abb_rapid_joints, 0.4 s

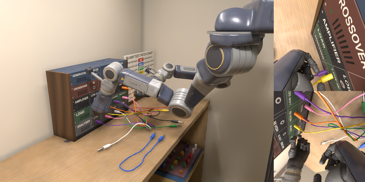R joints 54 49 -82 91 104 -51 110, 513 -16 1030, 17 95 27, 17 24 -96, 12, tips 17 28 107, 17 66 108, 7 44 74, -10 41 66, -21 39 59. L joints -36 49 47 74 -27 -84 96, 646 99 938, 50 -62 -60, -6 -72 69, 12, tips 17 -28 106, 18 -66 108, 6 -43 75, -10 -41 65, -21 -39 59. Torso joints 613. Base. Camera -5 840 1311, 49 -82 -28, -86 -51 -1
T_ROB_R: MoveAbsJ [53.9,48.9,-81.7,91.0,104.5,-51.3,110.5], vmax, fine, tool0;
T_ROB_R: g_MoveTo 12.1;
T_ROB_R: Set_thumb [17.2,27.7,106.6];
T_ROB_R: Set_index [17.3,66.0,108.0];
T_ROB_R: Set_middle [6.5,43.6,73.8];
T_ROB_R: Set_ring [-10.0,40.6,66.0];
T_ROB_R: Set_little [-21.0,39.0,59.4];
T_ROB_L: MoveAbsJ [-35.8,49.1,47.1,74.3,-26.8,-83.6,95.7], vmax, fine, tool0;
T_ROB_L: g_MoveTo 11.5;
T_ROB_L: Set_thumb [16.9,-27.9,106.3];
T_ROB_L: Set_index [17.8,-65.6,107.7];
T_ROB_L: Set_middle [6.5,-43.2,74.6];
T_ROB_L: Set_ring [-9.6,-40.9,65.0];
T_ROB_L: Set_little [-21.2,-39.3,59.3];
Set_torso [612.6];
Set_base [0.0,0.0,0.0];

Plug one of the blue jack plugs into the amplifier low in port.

T_ROB_R: MoveAbsJ [53.9,48.8,-81.7,90.9,104.5,-51.2,110.4], vmax, fine, tool0;
T_ROB_R: g_MoveTo 12.6;
T_ROB_R: Set_thumb [17.2,27.3,106.1];
T_ROB_R: Set_index [17.2,65.9,107.9];
T_ROB_R: Set_middle [6.5,43.6,73.3];
T_ROB_R: Set_ring [-10.0,40.7,66.0];
T_ROB_R: Set_little [-20.7,38.9,59.4];
T_ROB_L: MoveAbsJ [-38.2,44.4,44.9,87.6,-22.3,-89.8,79.8], vmax, fine, tool0;
T_ROB_L: Set_thumb [16.3,-27.3,106.2];
T_ROB_L: Set_index [17.7,-65.7,107.8];
T_ROB_L: Set_middle [6.5,-43.3,74.7];
T_ROB_L: Set_ring [-9.6,-39.9,65.8];
T_ROB_L: Set_little [-20.9,-39.3,59.6];
